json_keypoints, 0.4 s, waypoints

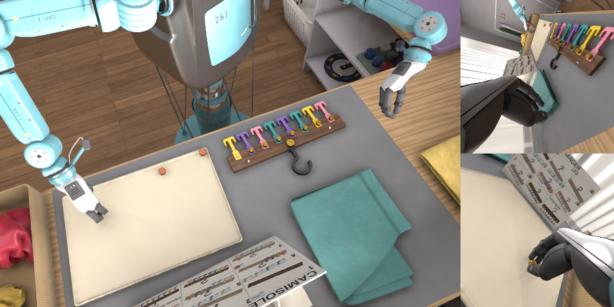R 149 -611 50, 0 0 -100, 96 -28 0, 8, tips 15 35 124, 24 57 126, 6 59 125. L 634 96 147, 44 -26 -86, 34 93 -10, 10, tips 15 -34 124, 21 -59 125, 4 -59 125. Base. Camera 651 -587 880, -34 35 -87, 77 63 -5
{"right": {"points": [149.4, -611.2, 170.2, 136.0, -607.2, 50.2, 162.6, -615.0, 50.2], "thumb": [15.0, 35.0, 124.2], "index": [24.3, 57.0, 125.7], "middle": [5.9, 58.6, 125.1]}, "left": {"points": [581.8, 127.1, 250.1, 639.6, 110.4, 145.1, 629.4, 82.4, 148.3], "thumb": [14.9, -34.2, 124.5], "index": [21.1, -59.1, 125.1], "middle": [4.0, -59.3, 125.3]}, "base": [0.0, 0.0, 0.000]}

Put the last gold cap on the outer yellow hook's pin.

{"right": {"points": [230.9, -471.0, 179.6, 221.9, -467.0, 59.6, 240.1, -475.2, 59.6], "thumb": [15.9, 42.1, 122.1], "index": [23.2, 52.5, 124.4], "middle": [5.9, 55.2, 123.8]}, "left": {"points": [581.8, 127.1, 250.1, 639.6, 110.6, 145.1, 629.3, 82.1, 148.3], "thumb": [14.7, -34.1, 124.2], "index": [21.2, -59.3, 125.2], "middle": [4.0, -59.1, 125.0]}}
